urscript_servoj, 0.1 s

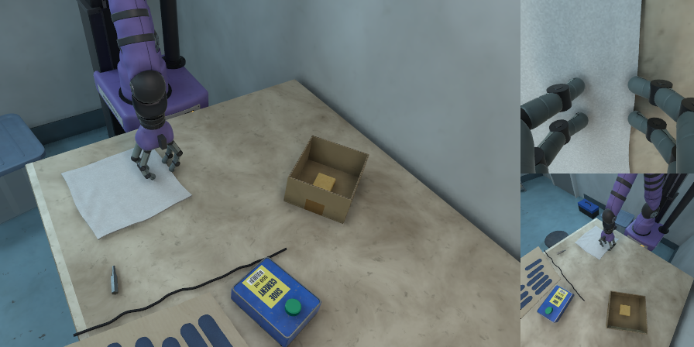R joints 36 18 20 132 -12 32 -99, 393 -107 17, 0 0 -100, -5 100 0, 37, tips 18 -27 147, 18 26 147, -18 28 147, -18 -27 146. Torso joints 380. Camera 1158 -376 801, -55 44 -71, 56 83 8
servoj([0.6197, 0.3202, 0.3502, 2.2962, -0.2078, 0.5505, -1.7248])
rq_move(180)
set_thumb([0.018, -0.027, 0.147])
set_index([0.018, 0.026, 0.147])
set_middle([-0.018, 0.028, 0.147])
set_ring([-0.018, -0.027, 0.146])
set_torso([0.380])

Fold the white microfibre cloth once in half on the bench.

servoj([0.6173, 0.3254, 0.3479, 2.2972, -0.2116, 0.5446, -1.7214])
rq_move(176)
set_thumb([0.018, -0.026, 0.147])
set_index([0.018, 0.028, 0.147])
set_middle([-0.018, 0.025, 0.147])
set_ring([-0.018, -0.026, 0.147])
